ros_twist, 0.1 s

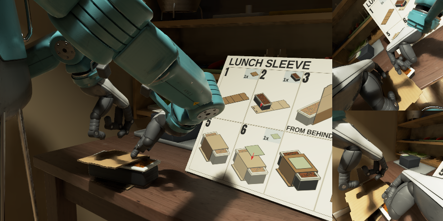R 338 118 67, -61 19 -77, 29 96 0, 0, tips 21 44 80, 18 47 124, 6 44 74. L 287 132 97, -11 -10 -99, -73 -67 15, 26, tips 16 -18 106, 16 -76 108, 6 -43 74. Base. Camera 237 -647 310, 21 96 -19, 98 -22 -1

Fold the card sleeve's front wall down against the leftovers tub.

right_twist: {linear: {x: -0.002, y: -0.004, z: -0.002}, angular: {x: 0.00, y: 0.00, z: 0.00}}
right_gripper: {position: 0.000}
right_thumb: {thumb_x: 0.000, thumb_y: 0.000, thumb_z: 0.000}
right_index: {index_x: 0.000, index_y: 0.000, index_z: 0.000}
right_middle: {middle_x: 0.000, middle_y: 0.000, middle_z: 0.000}
left_twist: {linear: {x: 0.076, y: 0.075, z: -0.009}, angular: {x: 0.37, y: -0.38, z: 0.00}}
left_gripper: {position: 0.027}
left_thumb: {thumb_x: 0.000, thumb_y: 0.000, thumb_z: 0.000}
left_index: {index_x: 0.000, index_y: 0.000, index_z: 0.000}
left_middle: {middle_x: 0.000, middle_y: 0.000, middle_z: 0.000}
cmd_vel: {linear: {x: 0.000, y: 0.000}, angular: {z: 0.00}}
